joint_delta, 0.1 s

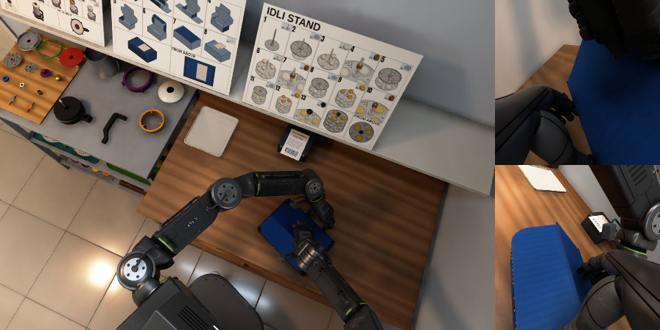R joints 124 22 -134 115 79 -27 57, 467 -17 958, -10 -3 -99, 73 67 -9, 81, tips 13 -8 104, 18 87 105, 3 87 105, -11 87 103, -23 86 87. L joints 84 7 -109 44 138 -59 -64, 588 -22 863, -14 1 -99, -5 100 1, 57, tips 12 -5 105, 18 -74 106, 3 -75 105, -11 -76 102, -23 -78 91. Torso joints 704. Base. Camera 223 -40 2122, 25 26 -93, 71 -71 0

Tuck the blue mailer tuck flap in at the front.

R422563560571194408661496t500503501i500496502m500497500r500499500l500500500 L500500500500500500500501t500501500i500500500m500500500r500500500l500500500 B500500500
